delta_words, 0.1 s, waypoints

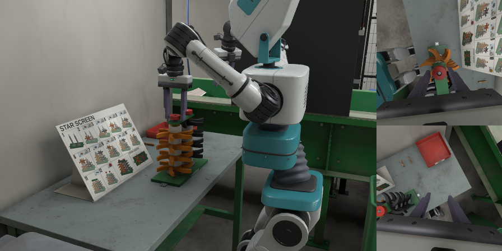R 159 285 1741, -13 97 23, 87 0 49, 57. L -50 371 1432, 0 100 0, -91 0 42, 58. Base. Camera 630, 0 27 96, 100 -1 0

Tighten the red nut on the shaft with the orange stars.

R right 0 L left 1 down 1 tipaway 0 close 40 B501500500
